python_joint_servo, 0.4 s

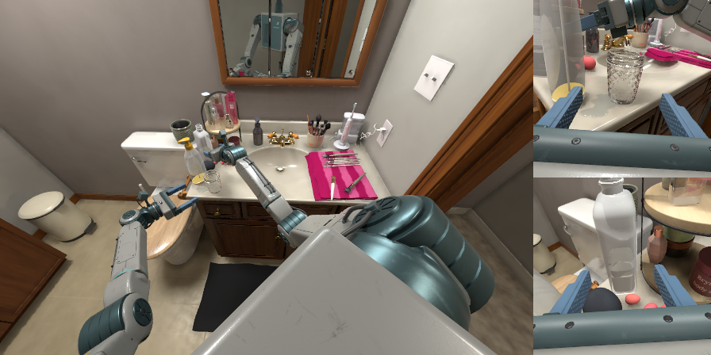R joints 29 14 79 19 -39 -6, 826 -359 120, 93 2 -36, 2 -100 0, 76. L joints 43 -15 34 79 -75 79, 705 -157 65, 3 -100 -5, -100 -3 0, 94. Torso joints 743. Camera 116 -56 657, 52 -48 -70, -67 -74 0
right.servo_j([0.508, 0.246, 1.372, 0.326, -0.683, -0.099])
right.gripper.move(0.076)
left.servo_j([0.754, -0.265, 0.598, 1.376, -1.309, 1.380])
left.gripper.move(0.094)
torso.move(0.743)

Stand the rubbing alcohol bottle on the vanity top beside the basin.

right.servo_j([0.533, 0.235, 1.324, 0.326, -0.657, -0.120])
left.servo_j([0.756, -0.265, 0.594, 1.377, -1.309, 1.378])
